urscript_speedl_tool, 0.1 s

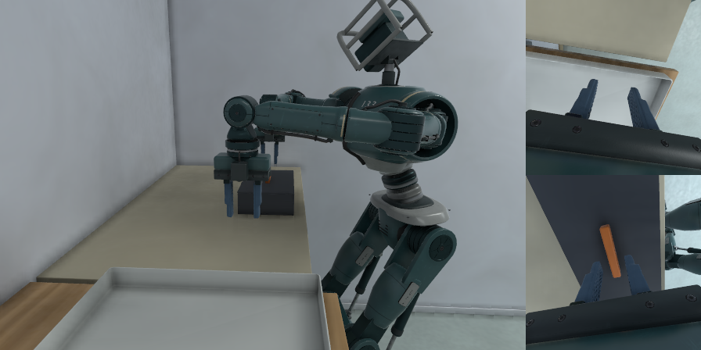R 25 310 1415, 0 100 0, 100 0 -7, 34. L -41 281 781, 0 100 0, 99 0 -13, 46. Base. Camera 1284, 0 25 97, 100 0 0

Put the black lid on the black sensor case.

speedl(in_tool([0.012, 0.053, -0.159, 0.00, 0.00, 0.00]), a=5) # right
rq_move(177) # right
speedl(in_tool([0.000, 0.000, 0.000, 0.00, 0.00, 0.00]), a=5) # left
rq_move(149) # left
set_base([0.000, 0.000, 0.00])
